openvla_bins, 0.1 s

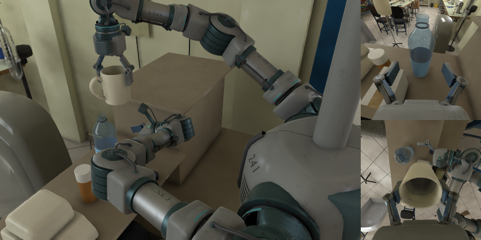R -187 -114 848, 2 86 52, 96 14 -26, 78. L -187 59 988, -88 15 44, 33 -49 81, 96. Base. Camera 901, -1 -86 -51

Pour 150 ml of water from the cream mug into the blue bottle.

128 128 128 128 128 128 181 126 128 129 128 128 128 255 128 128 128
